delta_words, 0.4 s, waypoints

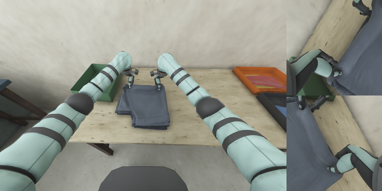R 99 459 441, 11 89 -44, -21 45 87, 6, tips 12 27 105, 16 45 106, 4 46 106. L -87 460 464, -11 91 -40, -22 -42 -88, 4, tips 15 -26 105, 19 -42 105, 3 -42 106. Base. Head 0 40. Camera 1318, 0 77 64, 100 0 0

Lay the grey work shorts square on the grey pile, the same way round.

R right 1 away 11 tipaway 6 tipleft 2 open 32t501487499i502521499m499518499 L left 1 down 2 away 8 tipaway 5 tipright 1 open 35t497512499i497476499m501478499 B500500500
